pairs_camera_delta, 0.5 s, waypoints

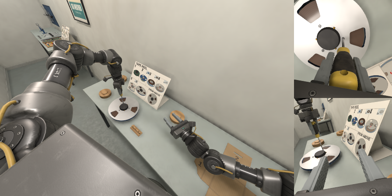R 139 118 635, -50 -56 66, 87 -36 35, 55. L -213 -53 838, 0 69 72, -1 -72 69, 33. Base. Head 30 46. Camera 750, 0 -69 -72

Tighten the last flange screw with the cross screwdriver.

R: position x=+0 y=+0 z=+0 rotation rx=+0.0 ry=+0.0 rz=+0.1 | L: position x=+0 y=+1 z=+1 rotation rx=-0.2 ry=+28.0 rz=+29.1 grip=-32 | base forward=+0 left=+0 turn_left=+0.0
